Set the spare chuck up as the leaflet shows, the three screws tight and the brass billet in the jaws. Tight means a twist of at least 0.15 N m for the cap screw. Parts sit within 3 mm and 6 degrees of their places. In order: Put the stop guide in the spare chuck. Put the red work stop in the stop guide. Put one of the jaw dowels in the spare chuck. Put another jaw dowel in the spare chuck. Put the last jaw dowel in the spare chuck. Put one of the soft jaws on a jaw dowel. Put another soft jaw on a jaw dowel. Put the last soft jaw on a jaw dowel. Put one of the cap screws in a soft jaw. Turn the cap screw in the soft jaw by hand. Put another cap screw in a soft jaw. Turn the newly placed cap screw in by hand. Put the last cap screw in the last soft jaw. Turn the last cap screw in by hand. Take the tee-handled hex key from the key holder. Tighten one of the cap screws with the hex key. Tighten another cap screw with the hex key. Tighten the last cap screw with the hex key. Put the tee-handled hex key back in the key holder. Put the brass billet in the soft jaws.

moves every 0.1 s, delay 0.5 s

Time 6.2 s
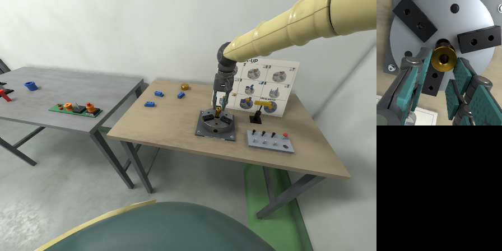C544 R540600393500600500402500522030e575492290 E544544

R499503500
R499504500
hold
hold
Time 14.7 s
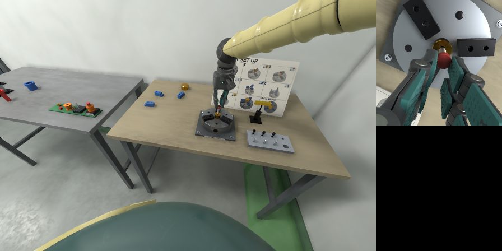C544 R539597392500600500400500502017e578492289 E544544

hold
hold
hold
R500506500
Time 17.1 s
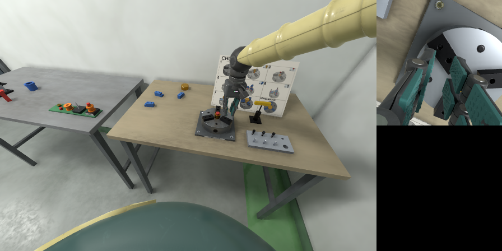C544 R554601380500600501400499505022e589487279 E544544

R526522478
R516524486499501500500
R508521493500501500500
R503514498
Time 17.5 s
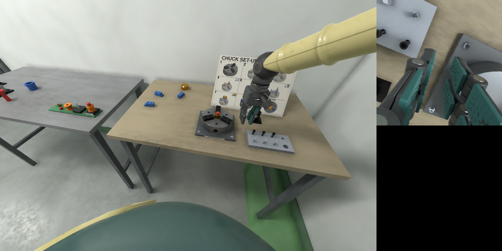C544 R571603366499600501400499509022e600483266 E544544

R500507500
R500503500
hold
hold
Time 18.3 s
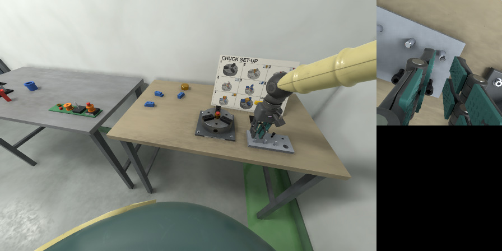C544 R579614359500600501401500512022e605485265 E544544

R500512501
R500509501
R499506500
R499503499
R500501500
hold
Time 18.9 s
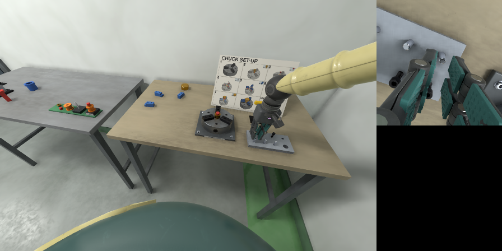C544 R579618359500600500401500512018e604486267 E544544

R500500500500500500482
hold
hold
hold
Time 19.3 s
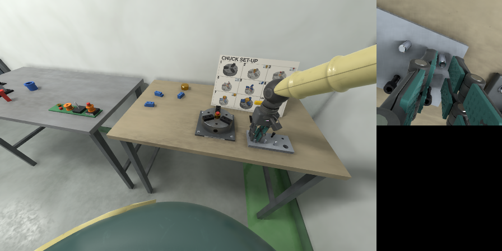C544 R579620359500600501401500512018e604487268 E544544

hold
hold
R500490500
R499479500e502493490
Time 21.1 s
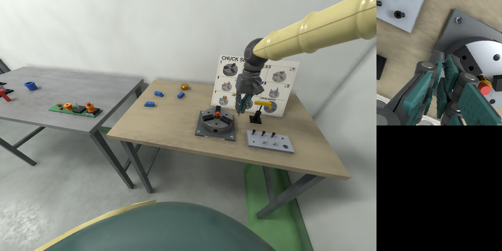C544 R557595384500600499400500505007e588489281 E544544

R495512506
R500507501
R501503500
hold
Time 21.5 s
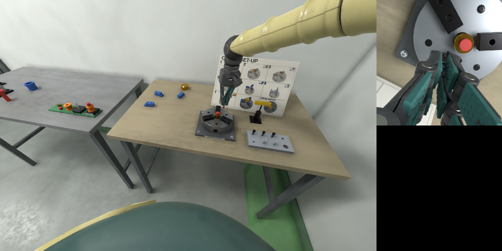C544 R543596400500600499400500502007e577498294 E544544

hold
R500501499
R500501499
R500502500
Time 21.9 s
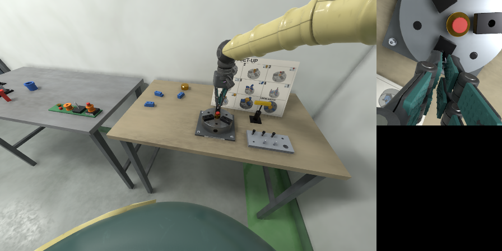C544 R541601403500600500400500502007e576500296 E544544

R500504500
R500505500
R500504500
R500503499
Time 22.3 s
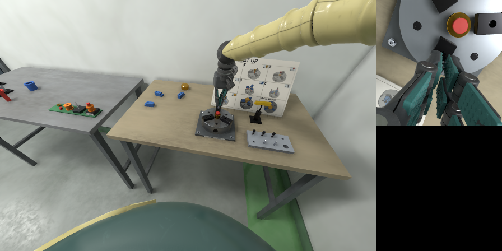C544 R541601402500600500400500502007e576500296 E544544

R500503499
hold
R500501500
hold
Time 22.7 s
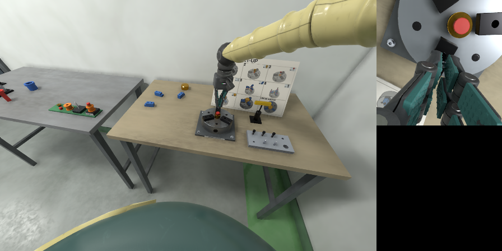C544 R541603403500600500400500502007e576500296 E544544

hold
R500503500
R499506500
R499506500
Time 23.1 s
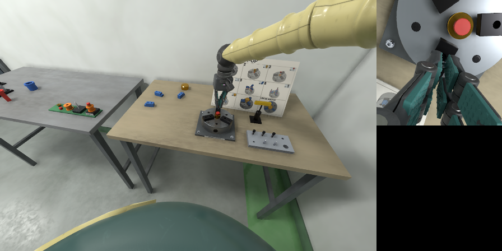C544 R541604403500600500400500502007e576501297 E544544

R499503500500499500515
R499501499500499500510
R500500500500500500500
hold
R500498500
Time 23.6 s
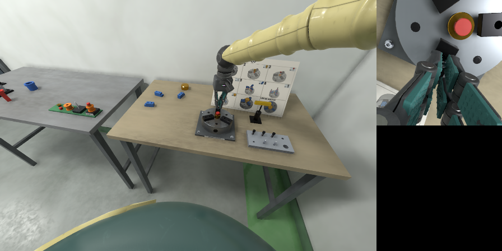C544 R541606403500600500400500502007e576501297 E544544

R501491498
R504483496e506492492
R516482485500501500500e516486484
R529489474e524482476
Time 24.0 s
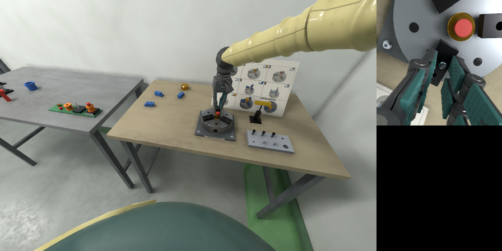C544 R541606403500600500400500501017e576502297 E544544

R537494467500502500500e528480471
R538497464500502500505
R539498463499502500500
R539499464499502500500
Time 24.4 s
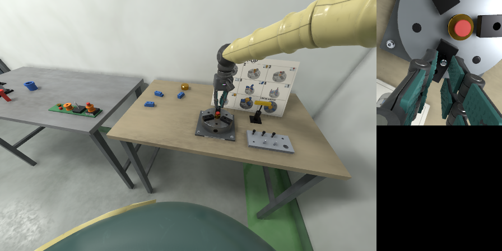C544 R542601401500600500400500502017e579498293 E544544

R540500464499503500500e528488468
R539501464e528490468
R539504463499502500500e527491469
R538508464500503500500e524493471
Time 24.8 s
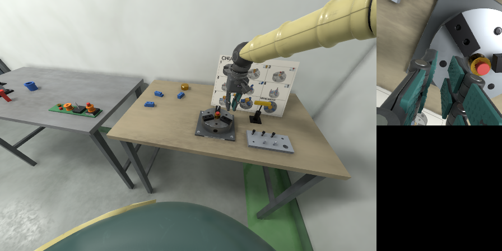C544 R558599387500600501400500504021e591489280 E544544

R535517469e521498478
R529525474499502500500e517503487
R518527483e511506497
R508524492e506507504
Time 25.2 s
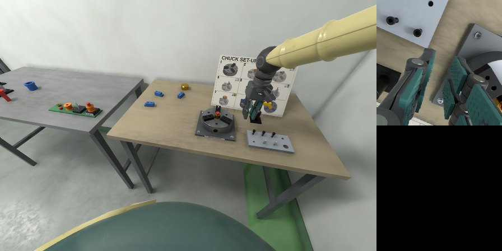C544 R575600371500600500400500508022e603484266 E544544

R502516498
R501508500
R500503500
hold
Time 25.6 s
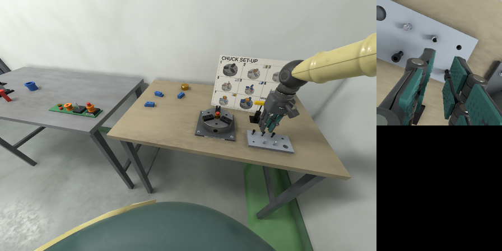C544 R589608358499600500401499511022e610485259 E544544

hold
hold
R500507500500500500496
R499512500
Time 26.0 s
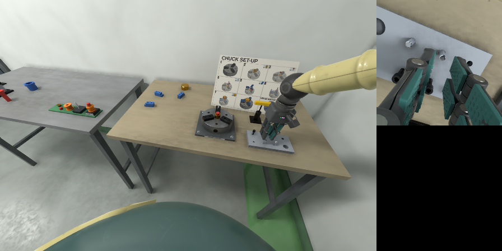C544 R590614356500600500401500511022e611486261 E544544

R499512500
R500508500
R500505500
R500504500
hold
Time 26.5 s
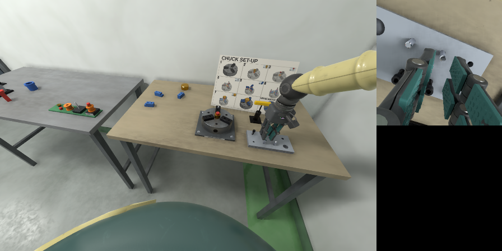C544 R590616357500600500401500511018e611487263 E544544

hold
R500500500500500500482
hold
hold
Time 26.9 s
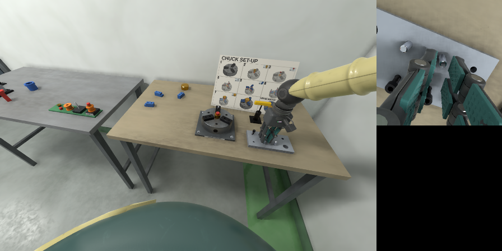C544 R590620357500600500401500511018e611488264 E544544

hold
hold
hold
R499490500
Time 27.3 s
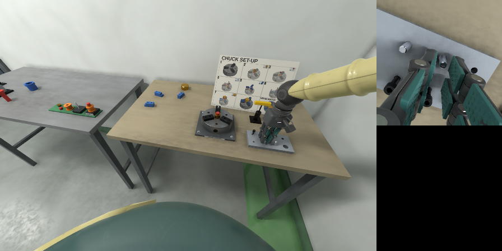C544 R590620357500600500401500511015e611489264 E544544

R498478500
R496465502e498488485
R491458504500499500500e496487485
R482458510e489487492
R470462515500498500500e483489501
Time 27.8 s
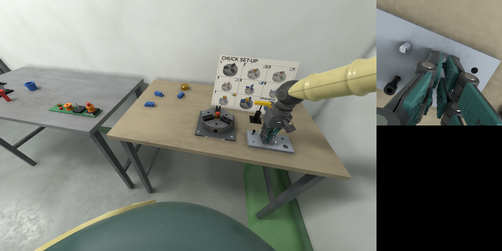C544 R590619356500600500401500511007e611488263 E544544

R460473520e477493512
R455483523500498500500e474497520
R452492525500497500500e473502525
R452497525e473505527
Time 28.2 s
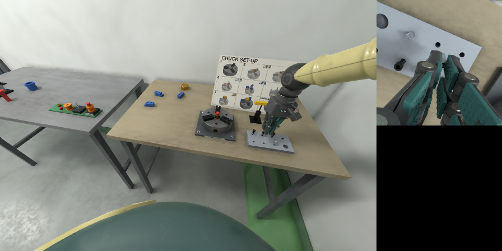C544 R586602359500600501401500510007e608482258 E544544

R452500525500498500500
R452500526
R452501525501498501500
R452502524501498501500e473511525
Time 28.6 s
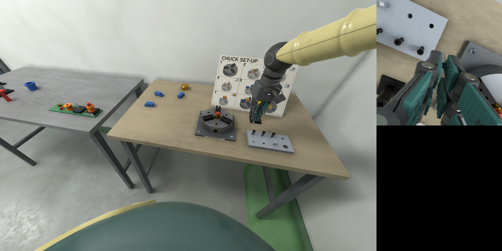C544 R567593368500600500400500507007e597480266 E544544

R455505523500498500500e474513525
R460509521500498500500
R472514514
R485517507e499514513
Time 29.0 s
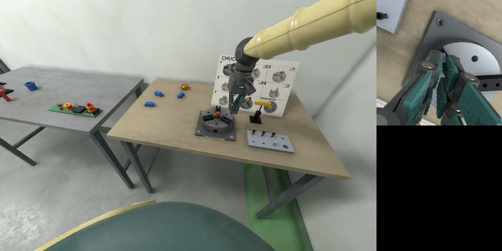C544 R547593379500600500400500504007e583483278 E544544

R495512502e511513508
R500508500e511509504
Re507504501
hold
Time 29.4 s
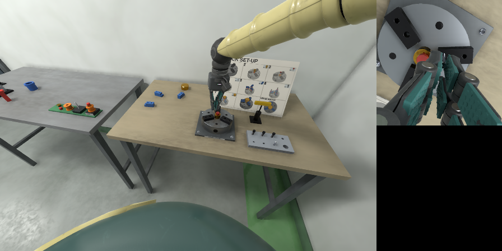C544 R530597388501600499400501501007e573489288 E544544

hold
hold
hold
R500501500
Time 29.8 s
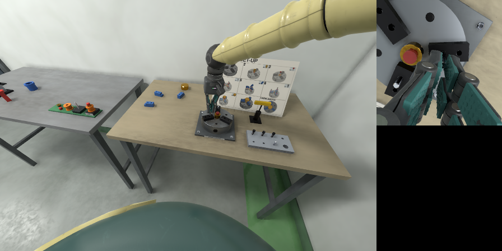C544 R528601389500600500400500502007e576493290 E544544

R501502500
R501503500
R500503500
R500503500
R500504500
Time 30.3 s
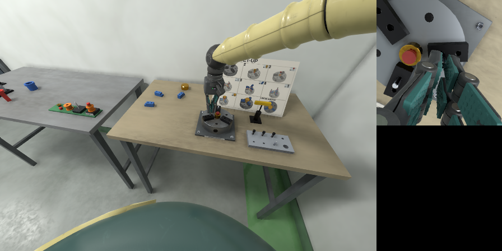C544 R528601389500600500400500502007e576493290 E544544

R500504500
R500503500
hold
R500501500
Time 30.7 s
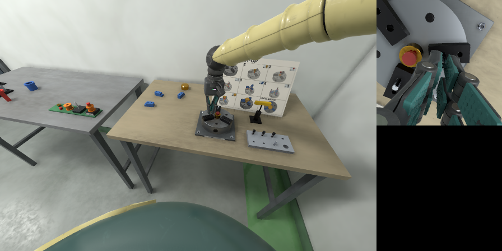C544 R529602389500600500400500502007e576494291 E544544

hold
hold
R500503500
R499506500
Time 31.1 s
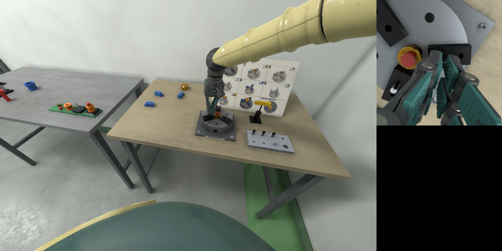C544 R529604389500600500400500502007e576494291 E544544

R499505500
R500503500500500500514
R500501500501500500510
R500501500
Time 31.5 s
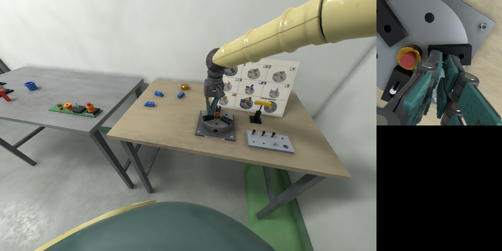C544 R529604389500600500400500502007e576494292 E544544

R500500500500500500500
R500498500
R501490499
R505482497
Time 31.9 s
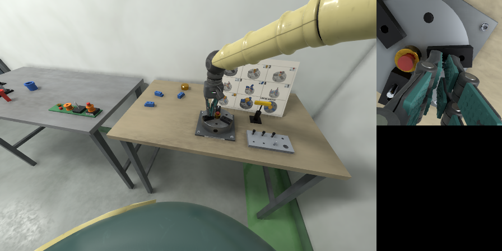C544 R528606389500600500400500502017e576495292 E544544

R521483490
R537489483500501500500e528489479
R547494478500502501500e535490475
R550497476500502500505e534491474
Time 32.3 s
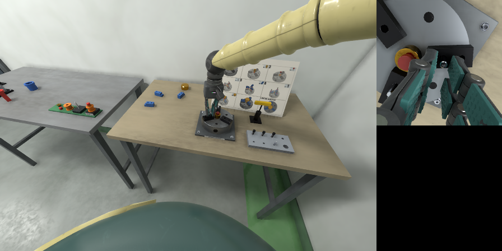C544 R529605389500600500400500502017e576494291 E544544

R548498476499502500500
R548499476499502500500
R550500476500502500500
R550499477500502500500e530496473
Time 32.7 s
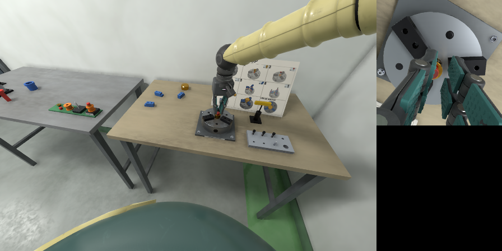C544 R542599382500600501400500503017e586489282 E544544

R549499477499502499500e530499473
R549502477499502499500e528500474
R549505477500502500500e527501474
R548509478500502500500e525502477
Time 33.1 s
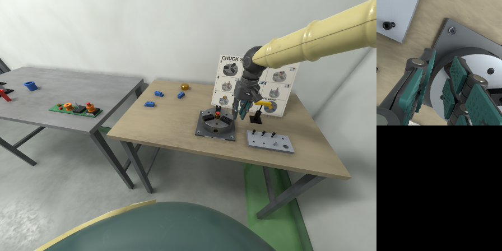C544 R564599372499600501400499506022e599486270 E544544

R542518480e522506484
R533525484499502499500e518509491
R521527490
R510523496
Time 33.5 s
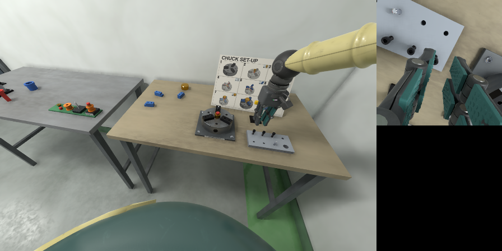C544 R586600361499600501400499509022e613486258 E544544

R503516499
R499509500
hold
hold
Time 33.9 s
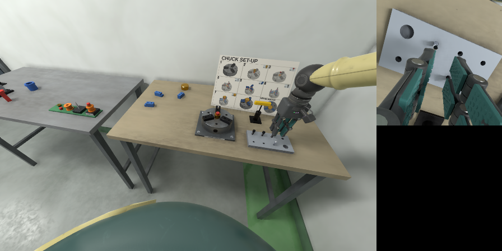C544 R600609354500600500401500512022e621489254 E544544

hold
R500500500
R500501500500500500496
R500506500
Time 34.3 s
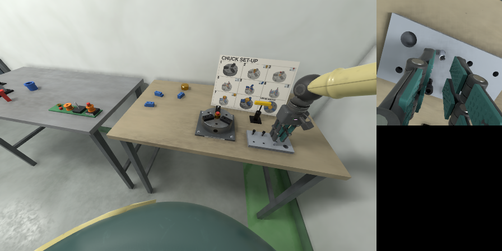C544 R601614354500600500401500512022e621491255 E544544

R500512500
R500512500
R500509500
R500505500
R500503500
R500502500
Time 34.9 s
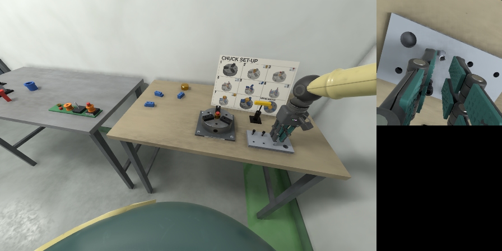C544 R601616354500600500401500512018e621492257 E544544

hold
hold
R499500500500500500482
hold
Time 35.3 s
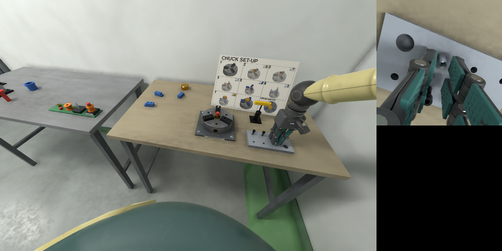C544 R601620354500600500401500512018e621493258 E544544

hold
R500499500
hold
hold
